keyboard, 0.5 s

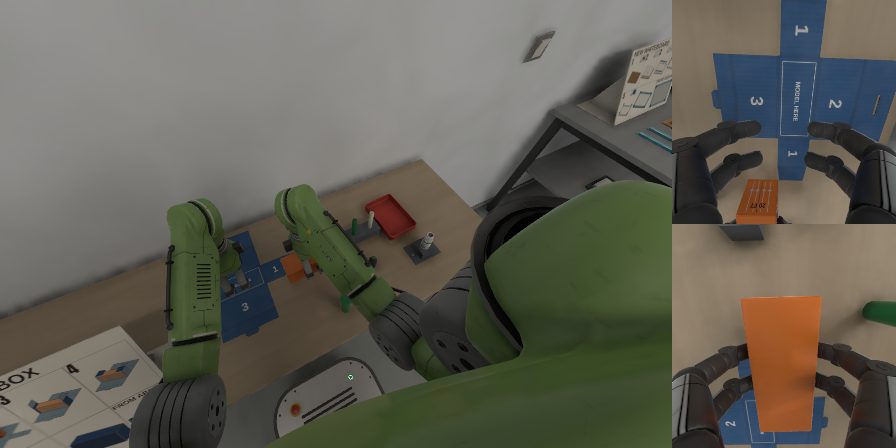R -79 673 332, 0 100 0, 45 0 -89, 52, tips 19 -34 140, 18 34 136, -18 34 137, -18 -34 136. L -267 654 278, 0 100 0, -45 0 89, 44, tips 18 30 131, 18 -30 130, -18 -30 130, -18 30 130. Base. Camera 752, 0 83 56, 100 0 0

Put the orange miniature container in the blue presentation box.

R> a1 x15 L> a45 f17 w9
